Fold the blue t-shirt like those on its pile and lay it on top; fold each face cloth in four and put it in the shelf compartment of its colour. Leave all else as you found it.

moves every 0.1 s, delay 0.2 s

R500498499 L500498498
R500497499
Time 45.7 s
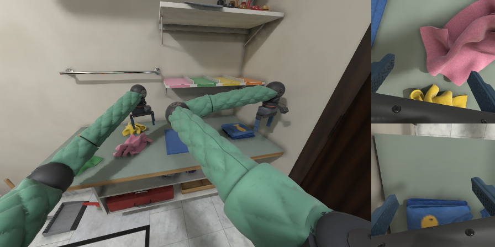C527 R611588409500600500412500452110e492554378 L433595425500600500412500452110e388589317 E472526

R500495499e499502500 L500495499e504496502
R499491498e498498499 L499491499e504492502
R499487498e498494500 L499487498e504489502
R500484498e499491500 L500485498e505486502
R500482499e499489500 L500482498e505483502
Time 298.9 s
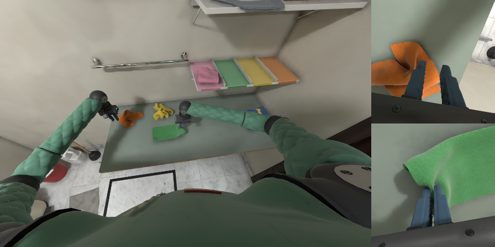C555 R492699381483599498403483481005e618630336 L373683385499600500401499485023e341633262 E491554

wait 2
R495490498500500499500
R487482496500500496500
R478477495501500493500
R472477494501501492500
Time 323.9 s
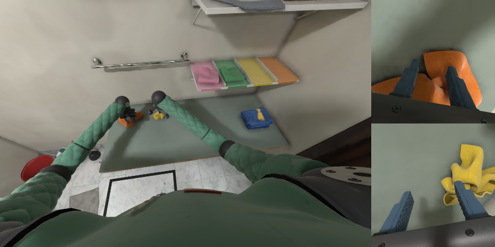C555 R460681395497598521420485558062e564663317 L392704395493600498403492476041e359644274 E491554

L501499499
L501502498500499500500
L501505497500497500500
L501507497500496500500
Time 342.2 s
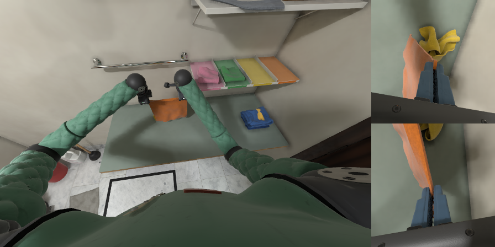C555 R493643401492593537486462591004e571667311 L440643393496592538486462591003e352625292 E491554

hold
hold
hold
hold
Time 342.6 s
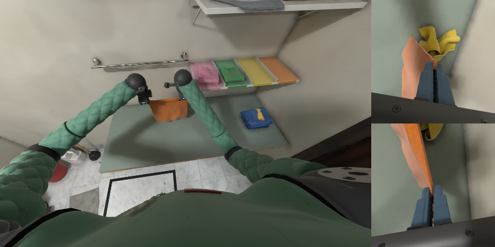C555 R493643401492593537486462591004e571667311 L440643393496592538486462591003e352625292 E491554

hold
hold
hold
hold
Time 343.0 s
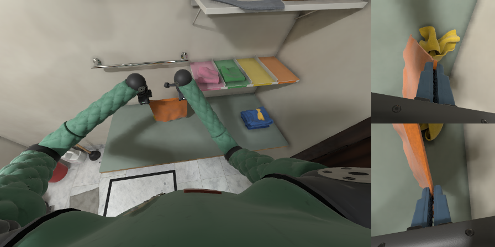C555 R493643401492593537486462591004e571667311 L440643393496592538486462591003e352625292 E491554

hold
hold
hold
hold
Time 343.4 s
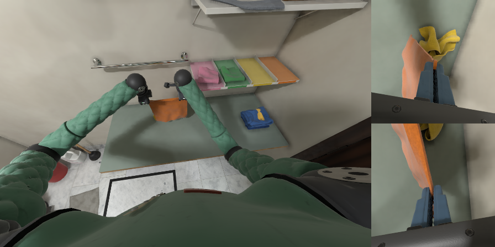C555 R493643401492593537486462591004e571667311 L440643393496592538486462591003e352625292 E491554

hold
R501507497499501498500 L498507497498499501500
R499515494497501498500 L498515494497499501500
R500522489 L499522489497499501500
R504525484498500499500e508508485 L501526483
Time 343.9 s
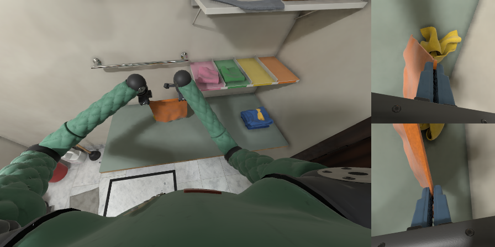C555 R492646400494593535486464592004e570668310 L440646392496593536485464592003e352626291 E491554

R506526480e512509481 L503528478
R506525479e511509479 L503526476
R505525478e510509478 L502525476
R505525477 L502525476
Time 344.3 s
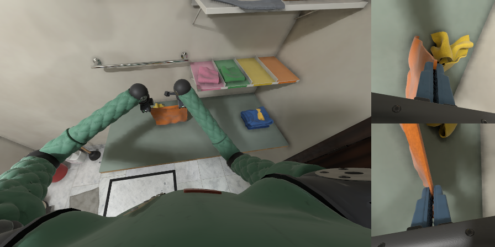C555 R493655394494594534486466593004e574671303 L441656385495594535485465592003e351629286 E491554

R505526477 L503526476
R506525477 L503525476
R506525476 L502525476
R506524475e513506476 L502524476
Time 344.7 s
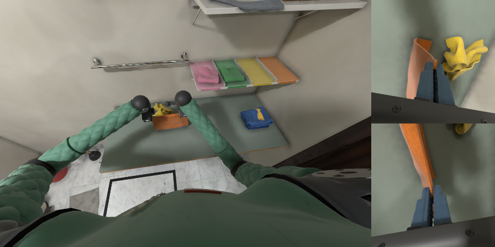C555 R494666385494594534486466593004e578675293 L442666376495594535485465592003e350633279 E491554

R506525475e514505477 L502523475
R507525475e514505476 L503523475
R506524476e511505477 L503523475
R506523476 L503523474
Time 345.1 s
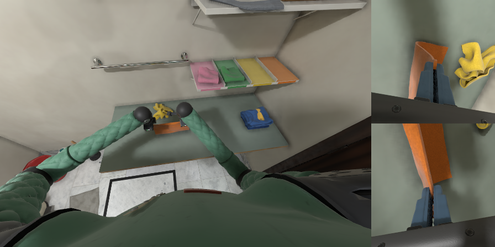C555 R496676375494594534486465593004e584678282 L444676367496594535485465592003e348636272 E491554

R506522476 L503523474
R506522475 L502523474
R506523474 L503524473
R506523473e513501477 L504523472
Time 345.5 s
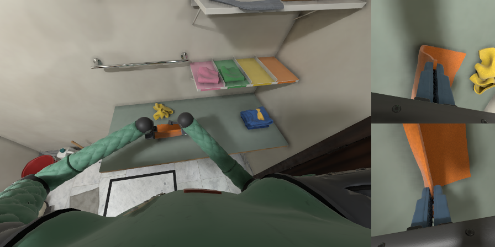C555 R498685366494594534486466593004e589680271 L445685357495594535485465592003e347639265 E491554

R506521474e513500479 L504522472
R506521474e512500478 L504521472
R506520473e511500476 L503520472
R506519472e511499476 L502518471
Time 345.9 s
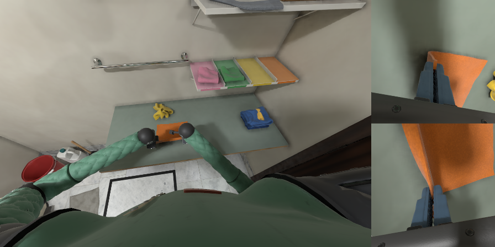C555 R499694355494594534486466593004e594681261 L447695347495594535485465592003e347642257 E491554

R506516473e510499478 L502515473
R506513475e509498481 L503513474
R505509480e507498486 L502510479
R505507486 L501507485
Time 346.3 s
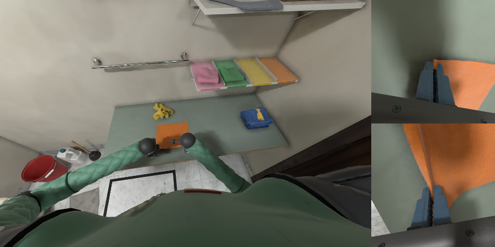C555 R501701345494594534486465593004e599680250 L449702336495594535485465592003e346643250 E491554

R503504493 L500504492
hold
hold
hold
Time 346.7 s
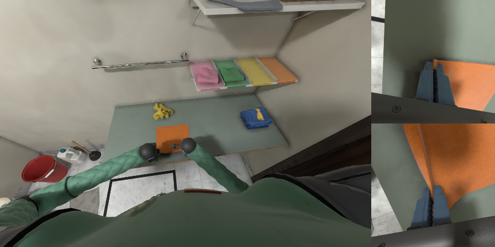C555 R502704340494594534486466593004e602680245 L449705332496594535485465592003e346644247 E491554

R502493502497500499500 L499492501497500500500
R502486505494500499500 L498485505494500500500
R501480511491500498500 L497479511490500499500
R501479515489500497500 L497478515489500499500
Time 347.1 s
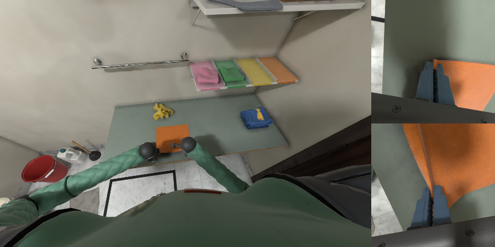C555 R502702340494595532485468594004e601680246 L449703332496595532485467593003e346644247 E491554

R500479520488500497500e475504539 L497478519488500499500
R500481522489500497500e475502541 L496480522488499500500
R499483525489500498500e474501541 L496482526488499500500
R499486526489500498500e474499539 L497485528489500500500
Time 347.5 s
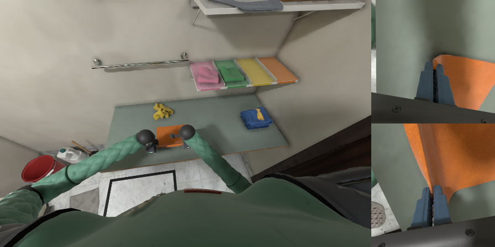C555 R501694347497598517485482597004e593681256 L448694339499598518485482597003e346642255 E491554

R499491527489500498500e479496541 L497490528490500499500
R498494529489499498500e499487558 L495493529489499499500
R498498530489499498500e516478570 L495497529489500499500
R501499532489500498500e520473570 L496500530489500500500
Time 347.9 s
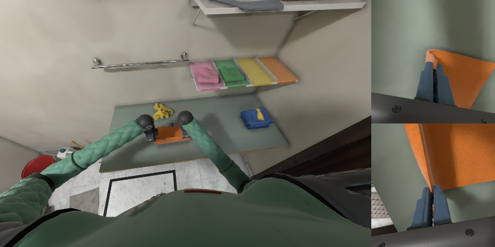C555 R499689359499600501485499599004e584680277 L447689352501600501484499599003e351641270 E491554

R500502530489500499500e509476556 L496503528490500500500
R499505528490500499500e501479548 L495505527490500500500
R497509525490500499500e495482540 L495510524490500500500
R498511524490500499500e493483537 L495513522490499500500
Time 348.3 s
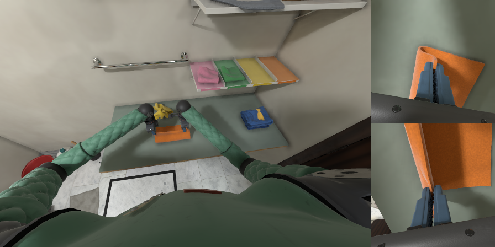C555 R498690369501599487484513598004e589672295 L445690362503599488485512598003e355641277 E491554

R498515523489500498500e496479540 L496517521489499499500
R499519521489500498500e499476541 L497520521489500499500
R501520518489500499500e499477537 L497521517489500500500
R502519514490500499500e497480531 L497520513491500500500
